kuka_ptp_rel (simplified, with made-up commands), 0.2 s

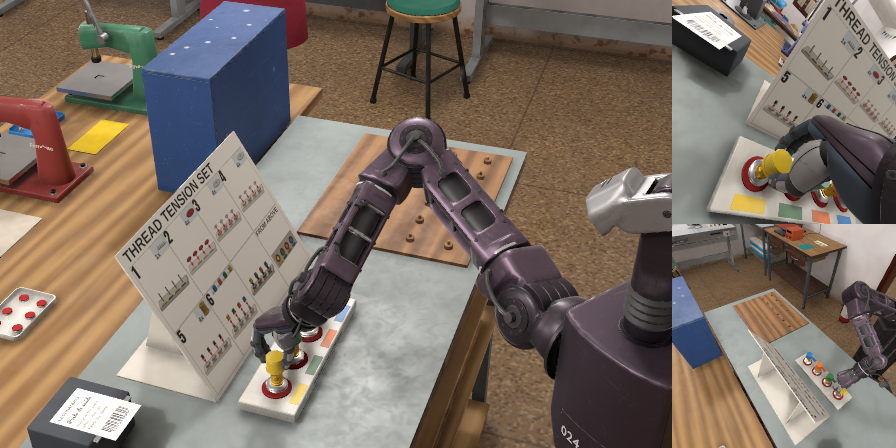R joints 16 115 -38 128 58 -70 113, 323 -472 86, 0 1 -100, 31 -95 0, 24, tips 10 20 104, 20 57 105, 5 56 105, -8 35 48, -18 35 43. Torso joints 606. Base. Camera 860 538 1127, -45 -69 -57, -83 56 -2

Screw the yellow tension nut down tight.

PTP_REL {A1 -0.30, A2 -0.13, A3 0.40, A4 0.05, A5 0.22, A6 -0.46, A7 0.58}
GRIP(30.8)
SET_thumb({thumb_x 0.8, thumb_y -5.3, thumb_z 0.0})
SET_index({index_x -0.2, index_y 4.3, index_z 0.0})
SET_middle({middle_x -0.1, middle_y 4.7, middle_z 0.1})
